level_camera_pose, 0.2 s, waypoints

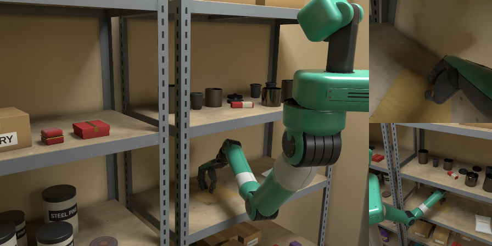R 115 702 1561, -1 100 1, -63 -2 78, 28, tips 22 34 153, 30 82 154, 6 83 154. Camera 723, 0 24 97, 100 -1 0
R529675640499600501437498578028t500500500i500500500m500500500

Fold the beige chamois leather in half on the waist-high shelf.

R529676640500600501437499578019t501510498i500495499m500497499
